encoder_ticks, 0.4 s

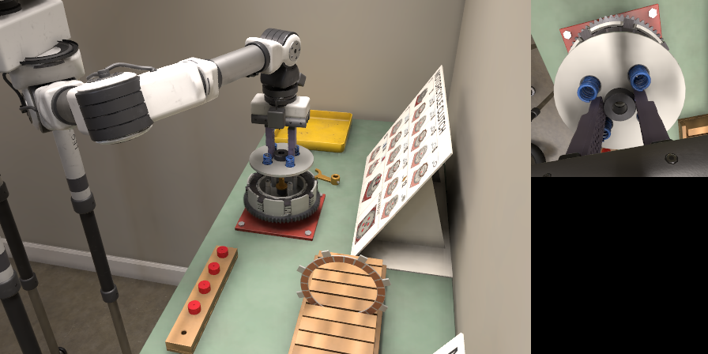R joints 44 107 -86 113 -73 87 -21, 674 108 156, 0 0 -100, 100 0 0, 32. Torso joints 642. Base. Camera 895 -813 685, -23 82 -53, 97 25 -3
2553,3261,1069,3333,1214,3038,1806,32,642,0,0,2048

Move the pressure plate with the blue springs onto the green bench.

2647,3250,1079,3338,1207,3049,1720,0,642,0,0,2048
